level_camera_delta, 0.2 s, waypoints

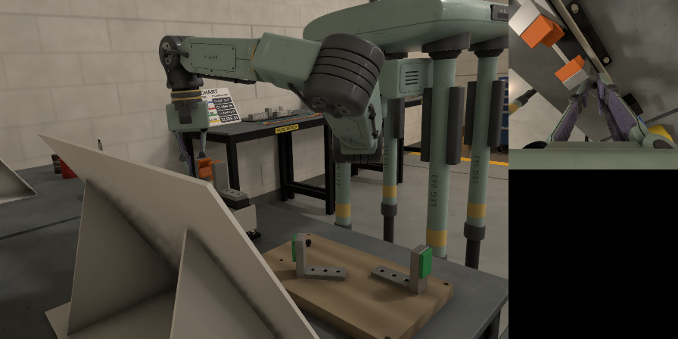R -143 184 769, 0 100 0, -100 0 -10, 14. Base. Camera 315, -2 24 97, 100 7 0

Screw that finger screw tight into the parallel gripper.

R500500500500500500486 B500500500
